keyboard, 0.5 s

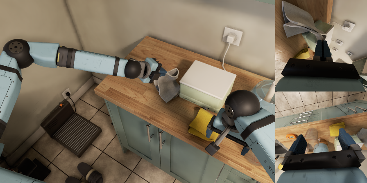R 201 649 322, 0 100 0, -82 0 57, 94. L 29 740 703, 67 60 43, 50 -80 33, 3. Camera 1775, -8 77 63, 99 10 0

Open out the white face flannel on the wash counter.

L> a33 r94 s11 k2 q12 j2 x2
